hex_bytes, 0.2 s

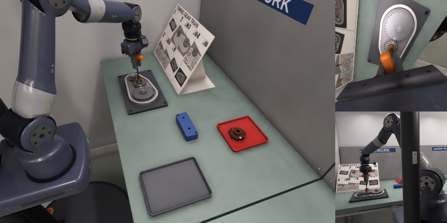R -148 530 853, 0 100 0, -57 0 -82, 17. Base. Camera 664, -1 69 72, 100 2 0

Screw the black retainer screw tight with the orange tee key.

7F98018017FA818906FF3800800800
